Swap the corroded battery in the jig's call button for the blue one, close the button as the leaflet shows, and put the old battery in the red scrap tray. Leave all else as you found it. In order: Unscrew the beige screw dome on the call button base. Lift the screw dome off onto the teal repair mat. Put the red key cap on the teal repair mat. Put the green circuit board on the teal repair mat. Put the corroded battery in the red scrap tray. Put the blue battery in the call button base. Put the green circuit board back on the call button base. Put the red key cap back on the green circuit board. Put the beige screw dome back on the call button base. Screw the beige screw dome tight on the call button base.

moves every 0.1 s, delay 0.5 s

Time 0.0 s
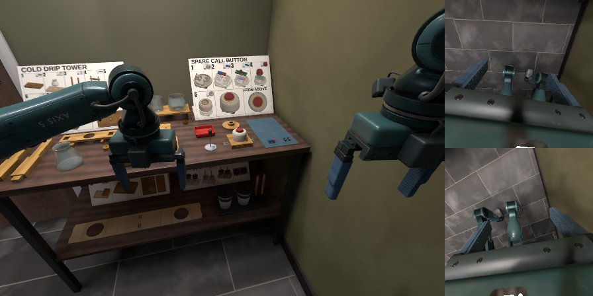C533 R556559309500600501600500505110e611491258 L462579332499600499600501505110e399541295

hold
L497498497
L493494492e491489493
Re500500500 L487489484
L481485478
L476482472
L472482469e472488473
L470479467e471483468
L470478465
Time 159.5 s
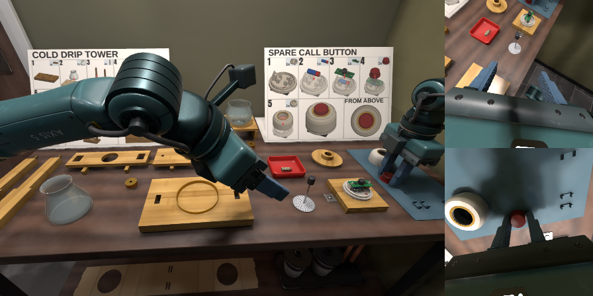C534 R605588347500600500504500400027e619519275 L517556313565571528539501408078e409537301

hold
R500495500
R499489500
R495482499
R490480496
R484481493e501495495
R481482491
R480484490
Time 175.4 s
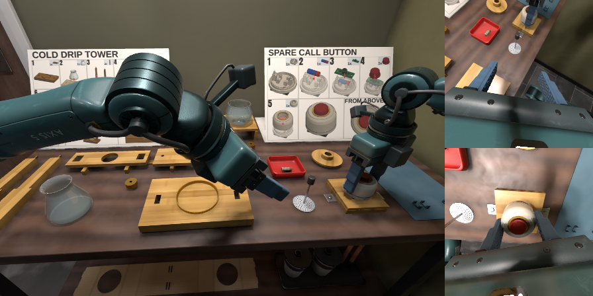C534 R576581334499600500594501535057e619517273 L517556313565571528539501408078e409537301

R500502501
R500503501
R500503501
hold
R500504501
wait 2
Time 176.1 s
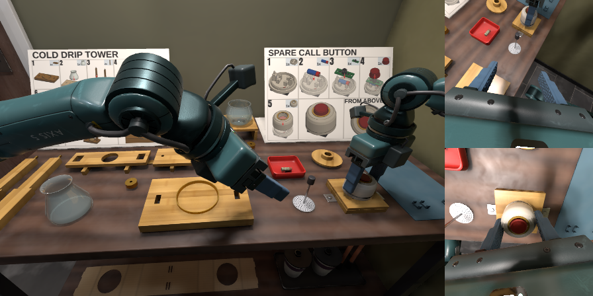C534 R576582334499600500594501535057e619517273 L517556313565571528539501408078e409537301

R500504501500503500500
R500504501500508500500
R500504501500513500500
R500504501500517500500
R500503501500518500500
R500503501500519500500e500501502
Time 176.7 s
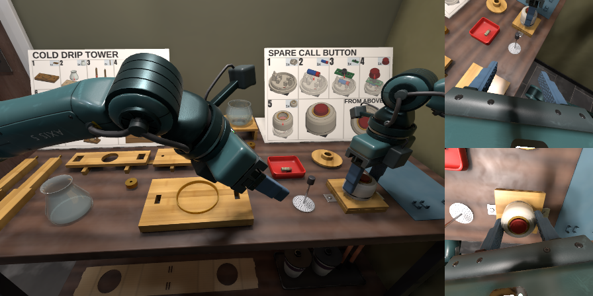C534 R576582334499600501594500533057e619517273 L517556313565571528539501408078e409537301

R500503501500519500500
R500503501500519500500
R501503501500519500500
R501503501500519500500
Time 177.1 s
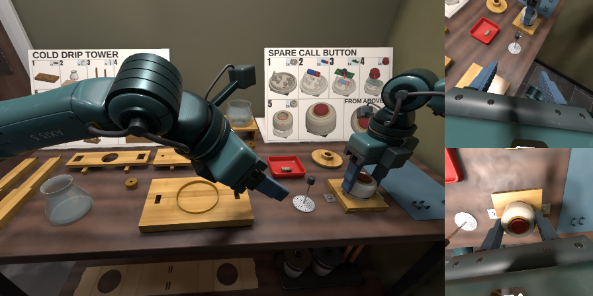C534 R576582334499600501599501512057e619516273 L517556313565571528539501408078e409537301

R501503501500519500500
R501503501500519500500
R501503501500519500500
R501502501500518500500
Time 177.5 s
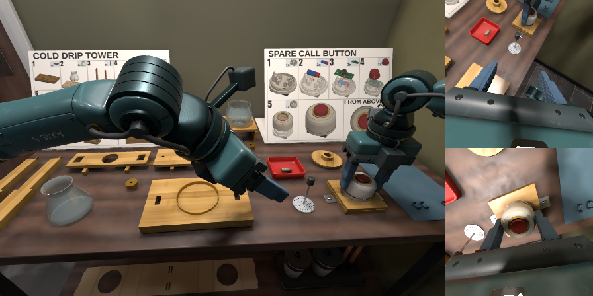C534 R576582335500600501599501486057e620515274 L518555314564571529540501408078e410536300

R501502501500518500500
R501502501500519500500e500501500
R502502501500519500500
R502502501500519500500
